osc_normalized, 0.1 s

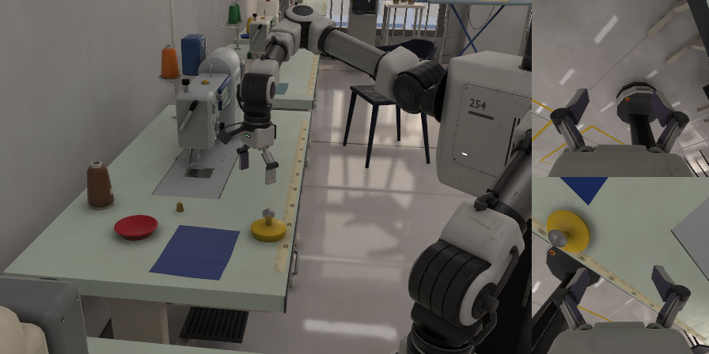R 385 -465 98, 0 0 -100, -1 -100 0, 96. L 680 247 98, 0 0 -100, 0 -100 0, 96. Camera 1109 481 635, -57 -71 -41, -79 62 1

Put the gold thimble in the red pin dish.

[0.034, -0.028, -0.010, -0.004, -0.006, -0.023, -0.85, 0.000, 0.000, 0.000, 0.000, 0.000, 0.000, -1.00]
